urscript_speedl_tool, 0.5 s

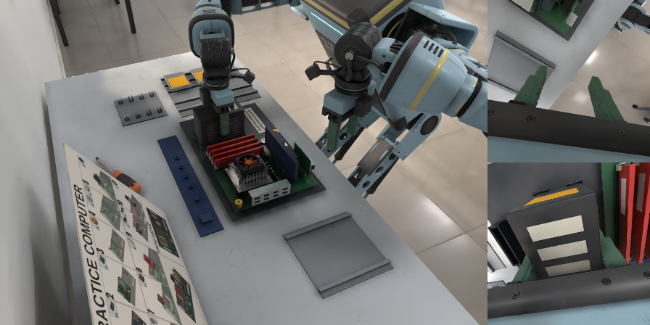R -78 666 914, 0 100 0, 40 0 -92, 63. L 203 551 701, 0 100 0, 72 0 69, 60. Base. Camera 732, -1 66 75, 100 2 0

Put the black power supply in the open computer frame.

speedl(in_tool([0.000, 0.001, -0.011, 0.00, -0.01, 0.00]), a=5) # right
rq_move(122) # right
speedl(in_tool([0.000, 0.000, 0.000, 0.00, 0.00, 0.00]), a=5) # left
rq_move(117) # left
set_base([0.000, 0.000, 0.000])
